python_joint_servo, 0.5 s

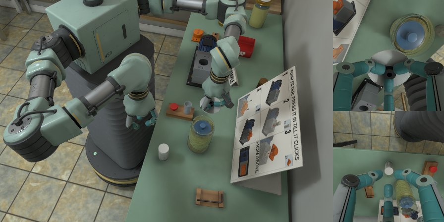R joints 105 41 -85 123 -113 119 132, 393 -168 251, 0 0 -100, 0 100 0, 26, tips 0 -21 147, 18 10 147, -18 10 147. L joints 98 22 -90 92 -120 114 -58, 514 77 198, 0 0 -100, 0 -100 0, 18, tips 0 18 131, 14 -7 131, -15 -8 131. Torso joints 405. Base. Camera 726 -457 943, -35 45 -82, 77 64 2
right.servo_j([1.829, 0.723, -1.475, 2.138, -1.975, 2.084, 2.306])
right.gripper.move(0.026)
right.move_thumb(0.000, -0.021, 0.147)
right.move_index(0.018, 0.010, 0.147)
right.move_middle(-0.018, 0.010, 0.147)
left.servo_j([1.710, 0.389, -1.567, 1.605, -2.094, 1.986, -1.006])
left.gripper.move(0.018)
left.move_thumb(0.000, 0.018, 0.131)
left.move_index(0.014, -0.007, 0.131)
left.move_middle(-0.015, -0.008, 0.131)
torso.move(0.405)
base.move(0.000, 0.000, 0.000)

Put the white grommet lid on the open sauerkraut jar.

right.servo_j([1.829, 0.722, -1.474, 2.140, -1.975, 2.085, 2.308])
right.gripper.move(0.025)
right.move_middle(-0.018, 0.010, 0.146)
left.servo_j([1.699, 0.196, -1.582, 1.409, -2.096, 1.956, -0.996])
left.gripper.move(0.002)
left.move_thumb(0.000, 0.017, 0.131)
left.move_index(0.011, -0.006, 0.130)
left.move_middle(-0.012, -0.007, 0.129)
